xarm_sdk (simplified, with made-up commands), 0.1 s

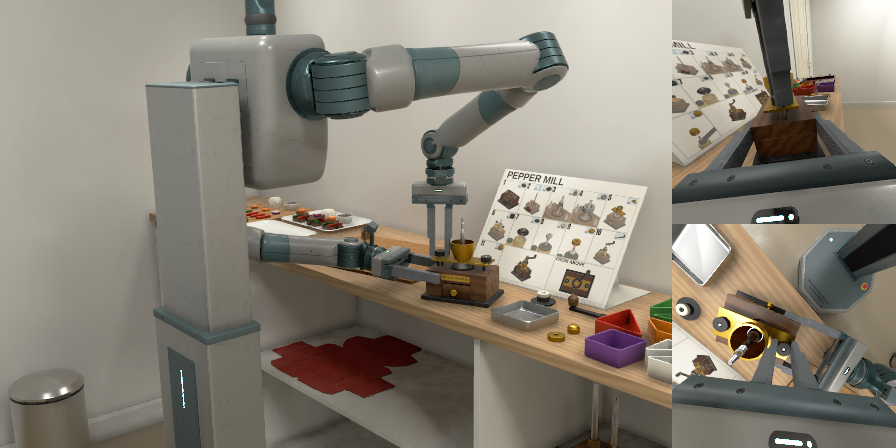R 486 -73 114, -1 0 -100, -61 79 1, 24. L 492 -79 58, 39 -92 -9, -92 -40 0, 100. Base. Camera -841 -1401 607, 59 78 -22, 79 -61 -3
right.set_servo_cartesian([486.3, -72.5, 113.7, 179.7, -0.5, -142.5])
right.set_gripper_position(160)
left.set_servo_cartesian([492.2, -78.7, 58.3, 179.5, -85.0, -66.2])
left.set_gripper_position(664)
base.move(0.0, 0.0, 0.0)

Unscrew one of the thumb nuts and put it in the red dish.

right.set_servo_cartesian([489.1, -73.8, 114.8, 179.9, -0.1, -107.0])
right.set_gripper_position(67)
left.set_servo_cartesian([493.1, -77.9, 58.1, 181.5, -84.8, -67.6])
left.set_gripper_position(597)
base.move(0.0, 0.1, 0.0)
